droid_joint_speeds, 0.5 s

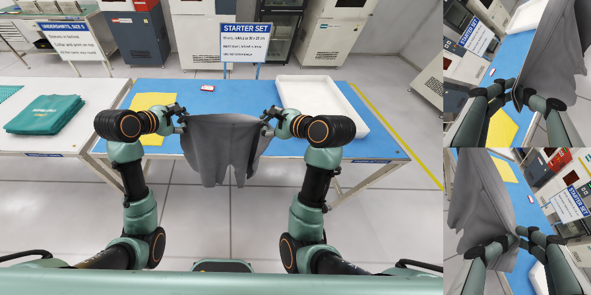R joints 15 -5 132 18 -95 24, 557 -137 327, 75 38 -55, 67 -40 63, 0, tips 0 -10 143, 12 5 143, -12 6 144. L joints 17 -5 131 19 -96 24, 558 135 332, 73 -39 -56, -68 -39 -62, 0, tips 0 5 142, 12 -8 145, -12 -7 145. Torso joints 758. Base. Head 1 51. Camera 129 1 714, 62 1 -78, 2 -100 0

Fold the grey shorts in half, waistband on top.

[-0.12, 0.04, -0.14, 0.04, 0.07, -0.14, 1.00, 0.000, 0.000, 0.000, 0.000, 0.000, 0.000, 0.000, 0.000, 0.000, -0.13, -0.06, -0.13, -0.06, 0.08, -0.19, 1.00, 0.000, 0.000, 0.000, 0.000, 0.000, 0.000, 0.000, 0.000, 0.000, 0.000, 0.000, 0.000, 0.000, 0.00, 0.00]
